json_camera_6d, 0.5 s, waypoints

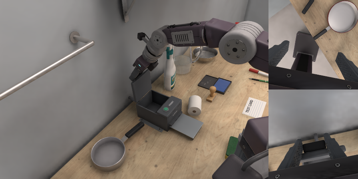R 10 -68 919, -35 43 83, 62 -55 55, 50. L 166 172 267, 12 76 64, -11 -63 77, 110. Camera 740, -11 -76 -64
{"right": {"position": [0.010, -0.068, 0.919], "rotation": [-0.699, -0.711, 0.077, 0.624, -0.554, 0.550], "gripper": 0.050}, "left": {"position": [0.166, 0.172, 0.267], "rotation": [-0.988, 0.156, -0.008, -0.105, -0.627, 0.772], "gripper": 0.110}}

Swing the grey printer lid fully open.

{"right": {"position": [0.003, -0.070, 0.926], "rotation": [-0.687, -0.725, 0.048, 0.624, -0.555, 0.550], "gripper": 0.047}, "left": {"position": [0.166, 0.172, 0.267], "rotation": [-0.988, 0.155, -0.008, -0.105, -0.627, 0.772], "gripper": 0.110}}
